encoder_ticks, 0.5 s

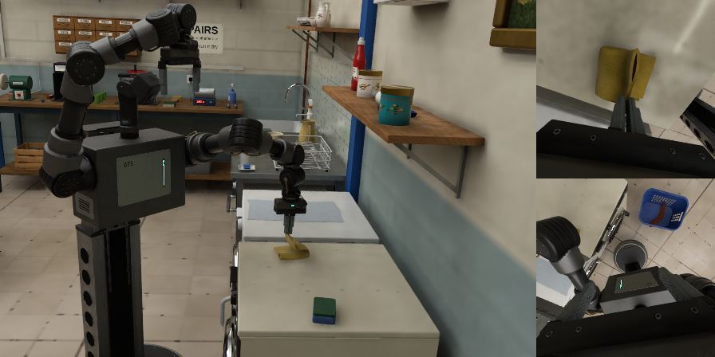R joints 162 0 -117 62 41 115 -80, 316 8 612, 0 0 -100, 0 -100 0, 110. L joints 113 -15 115 117 64 12 -44, 446 402 83, -1 -2 -100, -57 -82 2, 4. Torso joints 697. Camera 1528 -956 806, -63 72 -29, 74 67 4
3886,2044,715,2751,2519,3356,1140,110,3330,1881,3358,3379,2778,2184,1544,4,697

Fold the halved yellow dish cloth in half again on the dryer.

3886,2044,714,2751,2519,3355,1140,110,3287,1832,3386,3449,2766,2095,1535,0,697
